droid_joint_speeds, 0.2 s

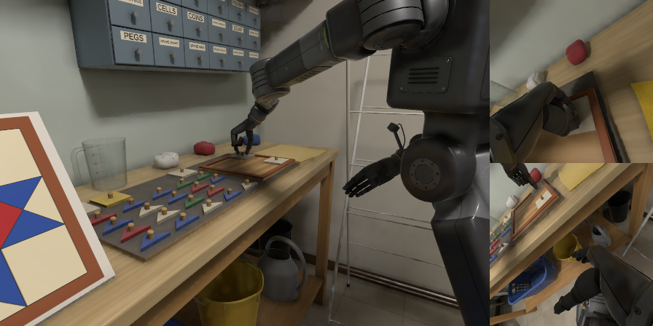R joints -16 26 -28 118 43 -45 57, 255 -9 -9, -21 87 -45, 91 0 -42, 96, tips 15 -12 123, 21 106 124, 4 106 125, -13 107 122, -28 104 102. L joints 71 13 -85 43 39 -73 89, 660 215 46, 0 0 -100, -67 -75 0, 10, tips 16 -29 124, 15 -65 126, 7 -43 74, -10 -40 66, -22 -40 59. Torso joints 397. Base. Camera -390 665 305, 88 -39 -26, -41 -91 -1

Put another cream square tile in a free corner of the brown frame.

[0.00, 0.00, 0.00, 0.00, 0.00, 0.00, 0.00, 0.00, 0.000, 0.000, 0.000, 0.000, 0.000, 0.000, 0.000, 0.000, 0.000, 0.000, 0.000, 0.000, 0.000, 0.000, 0.000, 0.01, 0.00, 0.00, 0.01, 0.00, -0.01, -0.01, 0.88, 0.000, 0.000, 0.000, 0.000, 0.000, 0.000, 0.000, 0.000, 0.000, 0.000, 0.000, 0.000, 0.000, 0.000, 0.000, 0.000, 0.000, 0.000, 0.00]
